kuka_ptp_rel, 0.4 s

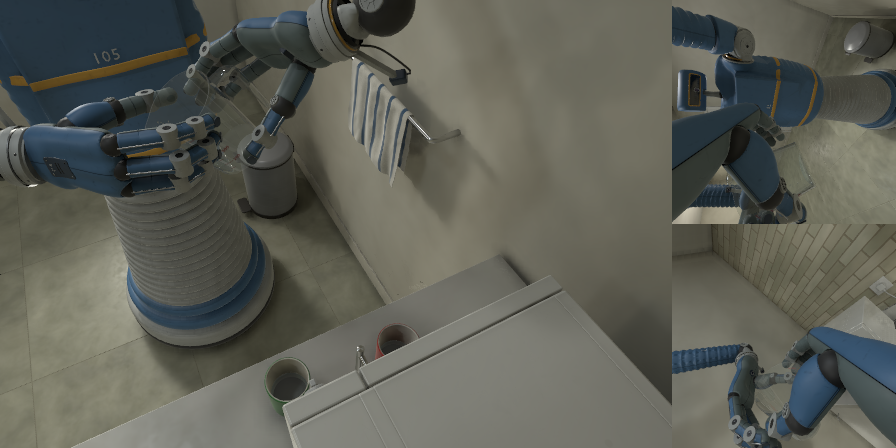R joints 138 3 12 121 -64 74 92, 567 87 439, -25 97 -7, 96 26 13, 108, tips 26 9 198, 37 145 200, 7 142 199, -22 139 193. L joints 143 8 -1 90 -147 95 -26, 558 163 388, 10 -75 -66, 99 11 3, 136, tips 26 7 198, 37 -156 200, 7 -156 199, -22 -156 194. Torso joints 365. Camera 1185 45 882, -56 28 -78, 44 90 0

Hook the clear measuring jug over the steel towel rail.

R: PTP_REL {A1 -1.20, A2 -3.65, A3 4.46, A4 1.82, A5 8.80, A6 0.86, A7 -9.00}
R: GRIP(93.5)
L: PTP_REL {A1 3.94, A2 3.04, A3 -3.53, A4 -3.26, A5 -3.00, A6 7.46, A7 1.09}
L: GRIP(151.2)
L: SET_thumb({thumb_x -0.2, thumb_y 8.7, thumb_z -1.0})
L: SET_index({index_x 0.1, index_y -7.3, index_z 0.0})
L: SET_middle({middle_x -0.1, middle_y -9.5, middle_z 0.1})
L: SET_ring({ring_x -0.1, ring_y -9.3, ring_z 0.1})
